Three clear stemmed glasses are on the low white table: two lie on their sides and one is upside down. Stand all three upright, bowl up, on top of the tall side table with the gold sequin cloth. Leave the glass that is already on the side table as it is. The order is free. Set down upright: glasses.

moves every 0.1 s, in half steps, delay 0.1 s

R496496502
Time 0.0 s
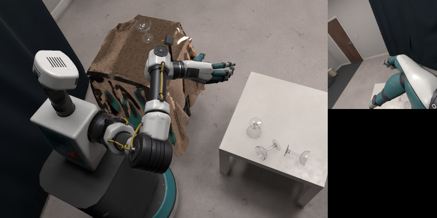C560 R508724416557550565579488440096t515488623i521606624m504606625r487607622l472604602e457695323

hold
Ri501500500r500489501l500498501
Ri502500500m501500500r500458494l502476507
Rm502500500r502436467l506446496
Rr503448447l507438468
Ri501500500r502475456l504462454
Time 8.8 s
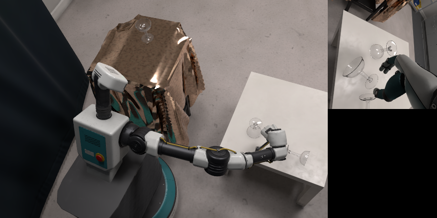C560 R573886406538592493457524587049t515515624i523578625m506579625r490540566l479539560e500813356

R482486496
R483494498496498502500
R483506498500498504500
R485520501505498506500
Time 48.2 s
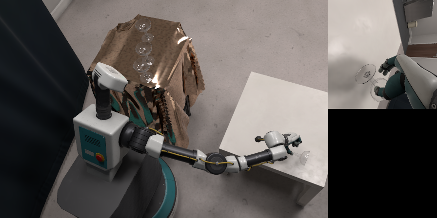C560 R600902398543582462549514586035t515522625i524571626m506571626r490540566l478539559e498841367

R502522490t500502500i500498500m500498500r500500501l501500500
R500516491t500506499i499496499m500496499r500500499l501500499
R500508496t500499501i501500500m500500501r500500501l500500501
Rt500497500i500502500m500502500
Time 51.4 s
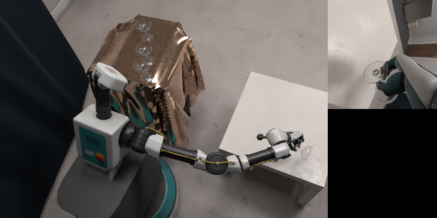C560 R601889398543582462549515586009t515534624i523558625m506559625r490542556l478541551e499834362

R483498516496484505500
R473498526493470508500
R466498534492460511500
R458498536492450511500
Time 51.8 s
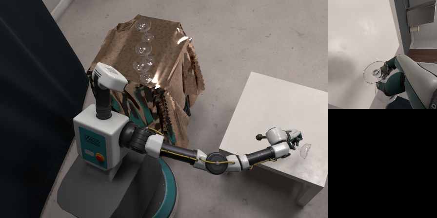C560 R598890401544582465537519591009t515534624i523558625m506559625r490543556l478542551e499834363

R455500535492444511500
R455498530494442510500
R454498529497442511500
R454498524498442510500
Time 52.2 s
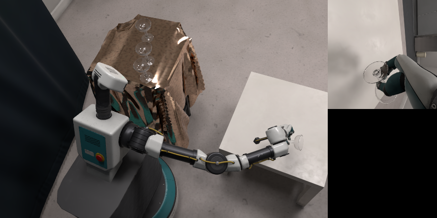C560 R590890409549584478500525597009t515534624i523558625m506559625r490543556l478542551e499836364

R452496521499442507500
R449496520503440505500
R448498516503440505500
R447500514505442504500
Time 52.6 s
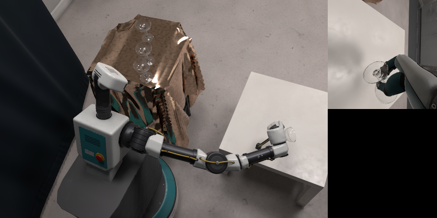C560 R582891414550587498462524589009t515534624i523558625m506559625r490543556l478542551e499837365

R447498512505442502500
R446498508507442501500
R444498509508440503500
R443500507508442503500
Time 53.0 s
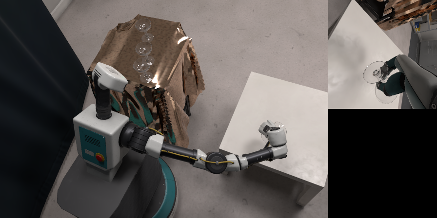C560 R572891418545587521430520568009t515534624i523558625m506559625r490543556l478542551e499838365

R441500508510442502500
R441500504512442501500
R441500504513442500500
R440500502513442500500t500515495i500493498
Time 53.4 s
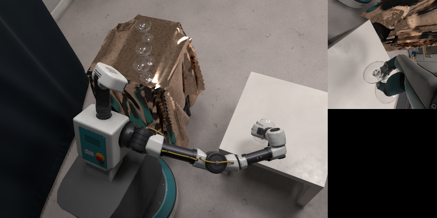C560 R561892421532585542409516537009t515534624i523558625m506559625r490543556l478542551e498840366

R440504502513442500500
R442508501513446500500
R446518501513450500500
R457530500509460500500
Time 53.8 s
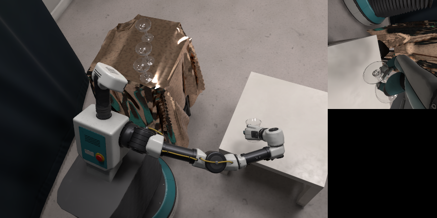C560 R550894422513580559401515502009t515534624i524558625m506559625r490543556l478542551e497843367

R475548500504478500500
R488552499
R495544498
R497526499500500500500
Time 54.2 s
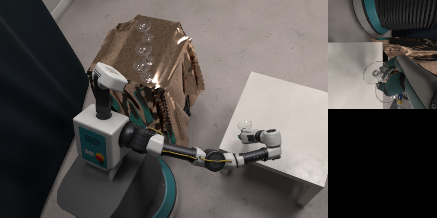C560 R546903423505578563402515489009t515534624i524558625m506559625r490543556l478542551e497847372

hold
hold
hold
hold
hold
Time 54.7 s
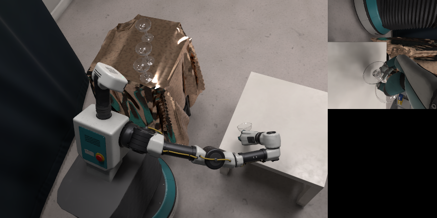C560 R546906423504578563402514489009t515534624i524558625m506559625r490543556l478542551e497847374

hold
R494494497t502515495i498494498m500492496
hold
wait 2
R496496500
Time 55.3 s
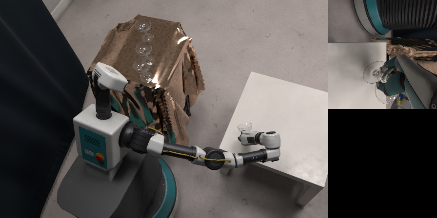C560 R546906422505578563402515489009t515534624i523558625m506559624r490543556l478542551e496848373

R496498500
R495500498
R495500498
R495500498
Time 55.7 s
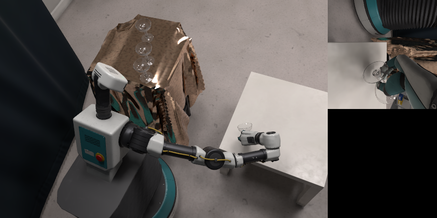C560 R546907422505578563402514489009t515534624i523558625m506559624r490543556l478542551e496848374

R496500500
R496500500
R495500498
R496500497
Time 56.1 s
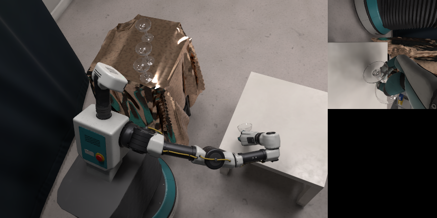C560 R546908423505578563402514489009t516534624i523558625m506559624r490543556l478542551e496848374

R496500497
R496494500
hold
hold
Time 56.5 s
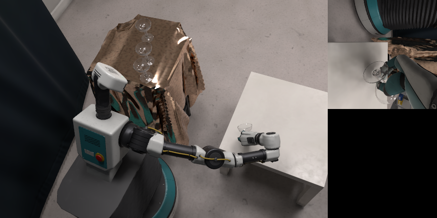C560 R546908423504578563402514489009t516534624i523558625m506559624r490543556l478542551e496848375

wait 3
Rt500509498i499496499m500496499
Rt500501500i500499500m500499500
Rt500498500i500502500m500502500
R496496497t500496500i500504500m500504500
Rt500492500i500510500m500509500r500499502l500499501
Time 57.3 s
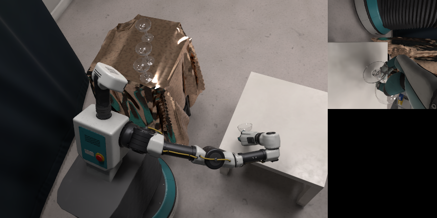C560 R546908423505578563402515489013t516532624i523560625m506560625r490543556l478542551e496848375

Rt500492500i500510500m500509500r500498504l500498504
Rt500495500i500507500r500496505l501497504
Ri500502500m500502501r500498506l501499505
Rr500500504
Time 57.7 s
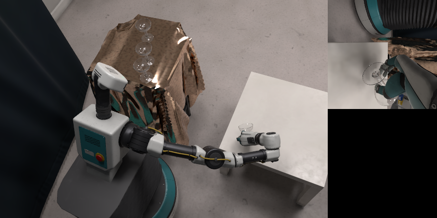C560 R546908422505578563402514489030t515524624i523570625m506569625r490540560l478539554e496848375

Rr500501503l500500503
R494486497t500491500i500509500m500510500r500500502l501499502
R492468489r500500502l500500502
R492448480t500492500i500508500r500500502
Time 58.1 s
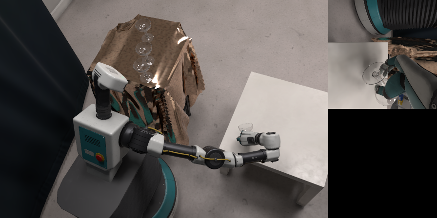C560 R546907422504578563402514489038t515521624i523574625m506574626r490540564l479539558e496848372

R490428472l500500501
R487422471
R488430473
R490450481
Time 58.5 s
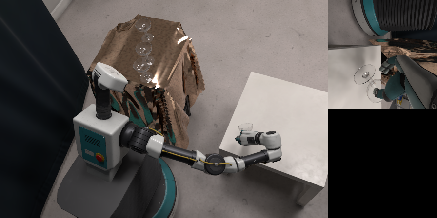C560 R544894418505578562402515489049t515515624i523579625m506579625r490540566l478539559e497840361

hold
R494488497
hold
hold
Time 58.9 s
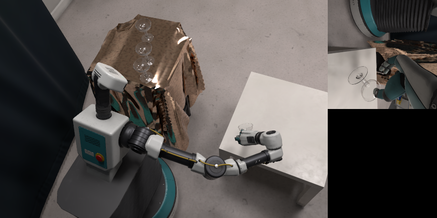C560 R544890416505578562402514489049t515515624i523579625m506579625r490540566l478539559e497837358

R492490497502488495500
R487486498501476488500
R483480498501462484500
R482482496500454479500
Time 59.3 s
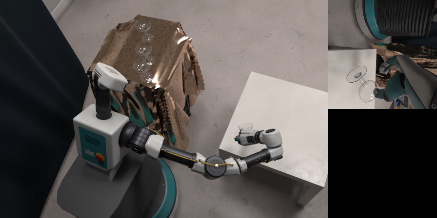C560 R542889416501578563405520476049t515515624i523579625m506579625r490540566l478539559e497836358

R484482495501446477500
R486484494500444475500
R488486495501444477500
R490488494501444477500
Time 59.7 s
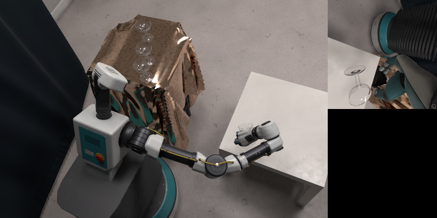C560 R540886416490578562424534444049t515515624i523579625m506579625r490540566l478539559e498833358

R493488495500442478500
R494486497499442476500
R496488497500442478500
R497488499500442478500
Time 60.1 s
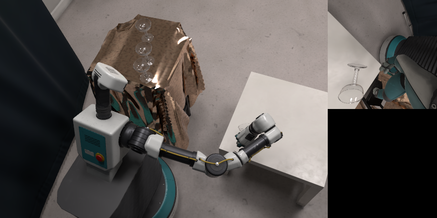C560 R539885415479580556457544421049t515515624i523579625m506579625r490540566l478539559e499831359

R500490500499442480500
R501488502499442480500
R501490502497442481500
R502490504496440480500
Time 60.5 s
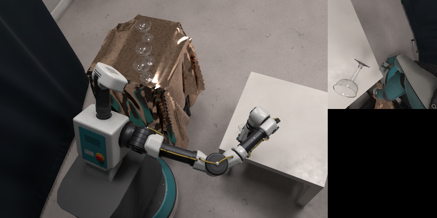C560 R539884415469584544497546411049t515515624i523579625m506579625r490540566l478539559e499830359

R503490505494440480500
R505490506495440482500
R507492510495442482500
R508496511495442482500
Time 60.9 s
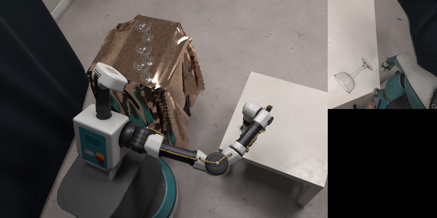C560 R541883416465590528538541417049t515515624i523579625m506579625r490540566l478539559e500830360

R507498512493442483500
R507500514492442484500
R508500516490442485500
R508502519489440483500
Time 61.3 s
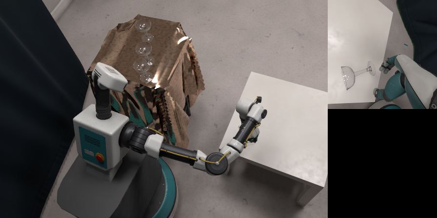C560 R543884418467594510570531436049t515515624i523579625m506579625r490540566l478539559e499831360

R508504519489440483500
R508506519487440484500
R508508520488442486500
R508508523486442487500
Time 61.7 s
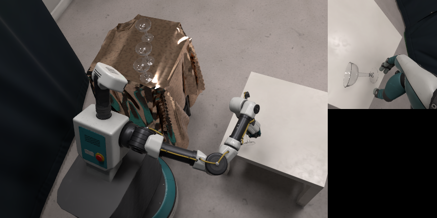C560 R545886421477597490593519467049t515515624i523579625m506579625r490540566l478539559e499834361

R508508523485444485500
R505506522486450487500
R503506519489458488500
R503502514491468491500
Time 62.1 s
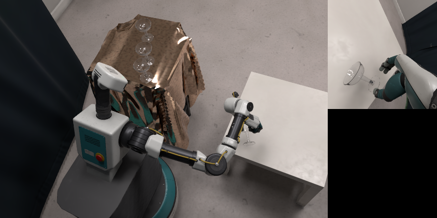C560 R547888425491596475600509500049t515515624i523579625m506579625r490540566l478539559e498837361

R500500509495482494500
R499498503
hold
hold
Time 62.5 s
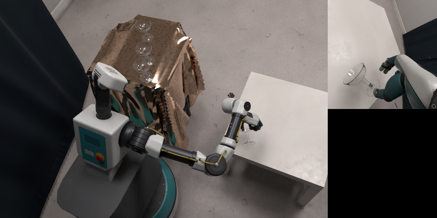C560 R548888426496596472600507507049t515515624i523579625m506579625r490540566l478539559e498838362

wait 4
R499496498
hold
hold
hold
R496518497500498500500t500506500i500495500m500495500
R494538497
R493558495i500495500m500495500
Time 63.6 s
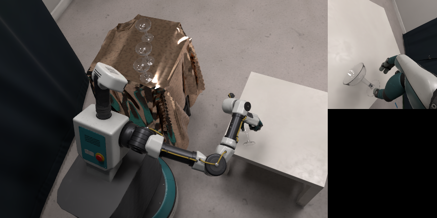C560 R548890426496596472599507508044t515518624i523576625m506577625r490540566l478539559e497840361

R495560494t500504500i500495500m500495500
R495554494t500502500i500499500m500498500
R495544494500498500500t500508499i500496500m500496499r500500498l500500499
R495532496t500502500i500498500m500498500r500499500l501500500
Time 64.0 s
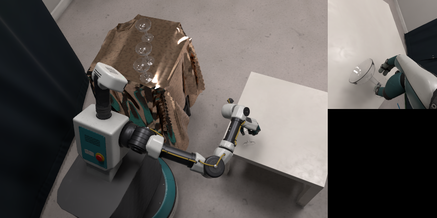C560 R547902425495596472599507508035t515522624i523572625m506572625r490540566l478539559e495846361

R497526495500500500500t500508498i500495499m500495499r500500499l501500499
R496514497t500498500i501500500m500500501r500500501l500500501
Ri500501500m500501500
Rl500500501
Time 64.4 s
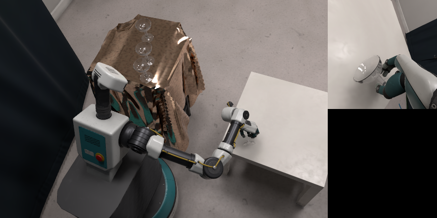C560 R547907425495596472599507508027t515527623i524569625m506569625r490540565l479539559e494848361

Rt500502501i500496500m500495500
Rm500495500
Rt500504500m500495500
Rt500505500i500495500m500495500
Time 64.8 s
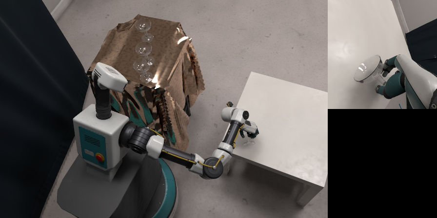C560 R546907425495596472599507508024t516527625i524566625m506566625r490540566l479539560e494848361

Rt499505500m500495500
Ri500495500m500495500
Rt500504500i500495500m500495500
Rt500505500i500495500m500495500
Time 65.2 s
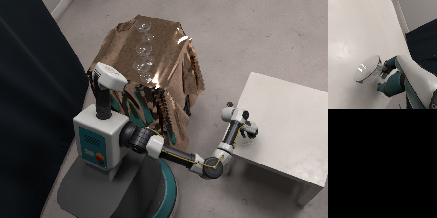C560 R547907425495596472599507508014t515532625i524561625m506560626r490540566l479539560e494848361

R499492498t500501500i500495500m500500499
R499480498t501506498i499498499m500498498
R500460500t501513496i499496498m500495497r500500498l500501498
R498438501t502519493i498494497m500492497r500500497l501500497
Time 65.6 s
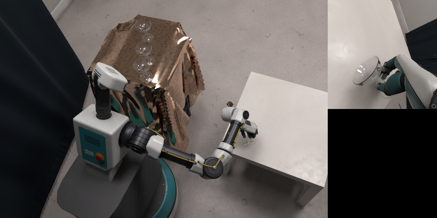C560 R547905424495596472599507508012t515532625i524559626m506559625r490540566l479539560e494846361

R498424501i498492497m500492497
R498424501m499491497r500500497l501500497
R500434500i499491497m499491496r500500497
R499458498t501516495i499491497l500500498
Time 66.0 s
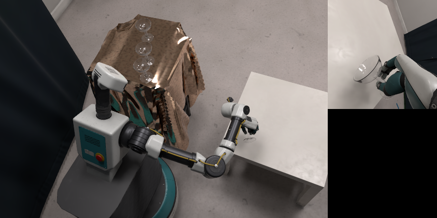C560 R547892425496596472599507508010t515534624i523559625m506559625r490540562l479539556e497837360

R499480498r500500497l500500498
R497494499
Rr500501497l500501498
hold
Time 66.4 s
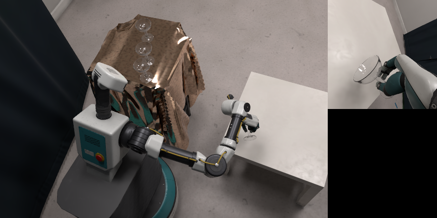C560 R547889425495596472599507508010t515533624i524559625m506558625r490540559l479539554e498836360

R491486509503498501500
R482470525507496505500t501517494r499501498l500501498
R466448547515492510500
R454430563520488517500
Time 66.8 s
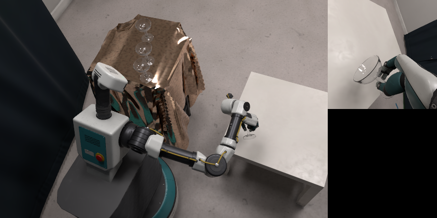C560 R545886428494597475599509510010t515533624i524559625m506558625r490541557l478541552e498836361

R444418570524484519500r500502499l500501500
R440410575526484520500
R435406575528482519500
R433404574531482520500
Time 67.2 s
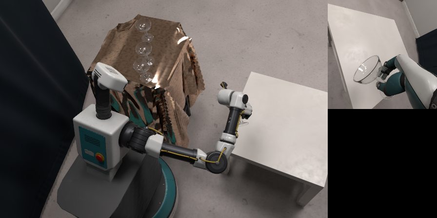C560 R534871443484598489596518522010t515533624i524559625m506558625r490543556l478542551e500837367

R432404569531482520500
R432402569531482520500
R431402566533480519500
R430402564533480519500
